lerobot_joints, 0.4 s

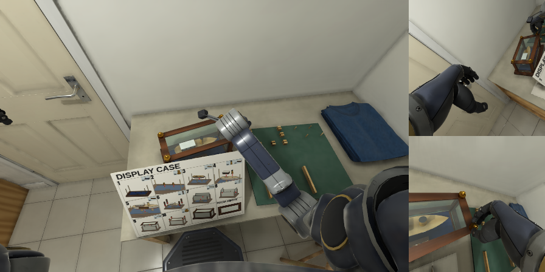R joints 34 21 -62 102 -14 -94 60, 481 -176 984, 0 0 -100, 83 -56 0, 13, tips 13 34 124, 24 61 125, 6 64 125, -10 41 62, -21 40 56. L joints 94 67 -45 101 99 -94 -28, 379 412 1259, 18 -11 -98, -85 49 -21, 66, tips 15 -6 125, 21 -87 125, 4 -87 125, -12 -88 122, -27 -89 109. Torso joints 728. Base. Head -9 56. Camera 104 -9 1576, 54 -8 -84, -15 -99 0
{"right_j1.pos": 34.4, "right_j2.pos": 21.1, "right_j3.pos": -61.5, "right_j4.pos": 102.4, "right_j5.pos": -13.8, "right_j6.pos": -94.5, "right_j7.pos": 59.6, "right_grip.pos": 14, "right_thumb_x.pos": 12.9, "right_thumb_y.pos": 34.2, "right_thumb_z.pos": 123.7, "right_index_x.pos": 23.6, "right_index_y.pos": 61.0, "right_index_z.pos": 124.6, "right_middle_x.pos": 6.1, "right_middle_y.pos": 63.8, "right_middle_z.pos": 124.7, "right_ring_x.pos": -9.9, "right_ring_y.pos": 41.1, "right_ring_z.pos": 62.0, "right_little_x.pos": -21.3, "right_little_y.pos": 40.4, "right_little_z.pos": 55.8, "left_j1.pos": 94.3, "left_j2.pos": 67.3, "left_j3.pos": -45.0, "left_j4.pos": 101.4, "left_j5.pos": 99.1, "left_j6.pos": -94.2, "left_j7.pos": -27.6, "left_grip.pos": 69, "left_thumb_x.pos": 15.2, "left_thumb_y.pos": -6.4, "left_thumb_z.pos": 124.8, "left_index_x.pos": 21.5, "left_index_y.pos": -87.2, "left_index_z.pos": 125.4, "left_middle_x.pos": 4.1, "left_middle_y.pos": -87.4, "left_middle_z.pos": 125.4, "left_ring_x.pos": -12.4, "left_ring_y.pos": -87.7, "left_ring_z.pos": 121.6, "left_little_x.pos": -27.1, "left_little_y.pos": -88.7, "left_little_z.pos": 109.3, "t1.pos": 727.5, "forward.pos": 0.0, "left.pos": 0.0, "turn_left.pos": 0.0, "pan.pos": -8.5, "tilt.pos": 56.5}

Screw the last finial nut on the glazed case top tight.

{"right_j1.pos": 34.3, "right_j2.pos": 21.1, "right_j3.pos": -61.6, "right_j4.pos": 102.5, "right_j5.pos": -14.1, "right_j6.pos": -94.4, "right_j7.pos": 59.6, "right_grip.pos": 24, "right_thumb_x.pos": 14.8, "right_thumb_y.pos": 27.8, "right_thumb_z.pos": 123.7, "right_index_x.pos": 23.6, "right_index_y.pos": 66.5, "right_index_z.pos": 124.7, "right_middle_x.pos": 6.1, "right_middle_y.pos": 66.2, "right_middle_z.pos": 124.9, "right_ring_x.pos": -9.9, "right_ring_y.pos": 41.1, "right_ring_z.pos": 64.1, "right_little_x.pos": -21.4, "right_little_y.pos": 40.4, "right_little_z.pos": 57.8, "left_j1.pos": 94.4, "left_j2.pos": 67.2, "left_j3.pos": -45.0, "left_j4.pos": 101.4, "left_j5.pos": 99.1, "left_j6.pos": -94.2, "left_j7.pos": -27.6, "left_grip.pos": 69, "left_thumb_x.pos": 15.2, "left_thumb_y.pos": -6.4, "left_thumb_z.pos": 124.8, "left_index_x.pos": 21.5, "left_index_y.pos": -87.0, "left_index_z.pos": 125.4, "left_middle_x.pos": 4.1, "left_middle_y.pos": -87.7, "left_middle_z.pos": 125.3, "left_ring_x.pos": -12.1, "left_ring_y.pos": -88.1, "left_ring_z.pos": 121.6, "left_little_x.pos": -27.5, "left_little_y.pos": -89.7, "left_little_z.pos": 109.0, "t1.pos": 727.8, "forward.pos": 0.0, "left.pos": 0.1, "turn_left.pos": 0.0, "pan.pos": -8.5, "tilt.pos": 56.5}
